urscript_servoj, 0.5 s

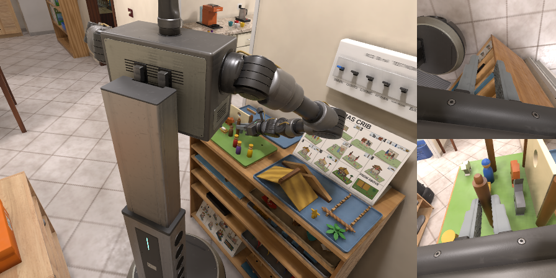R joints 48 43 -96 90 1 13 49, 505 -112 107, 31 86 -40, 94 -33 0, 16. L joints 78 56 -106 110 -67 -15 49, 421 381 134, 1 0 -100, 100 -4 1, 25. Torso joints 935. Base. Camera -609 -432 862, 73 33 -59, 43 -90 4
servoj([0.8453, 0.7506, -1.6838, 1.5711, 0.0146, 0.2310, 0.8637]) # right
rq_move(218) # right
servoj([1.3558, 0.9810, -1.8489, 1.9211, -1.1712, -0.2682, 0.8637]) # left
rq_move(198) # left
set_torso([0.935])
set_base([0.000, 0.000, 0.0000])

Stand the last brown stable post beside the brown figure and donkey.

servoj([0.8304, 0.7294, -1.6839, 1.5241, 0.0133, 0.2517, 0.8617]) # right
rq_move(254) # right
servoj([1.3562, 0.9761, -1.8484, 1.9113, -1.1714, -0.2633, 0.8597]) # left
set_base([0.000, 0.000, 0.0002])
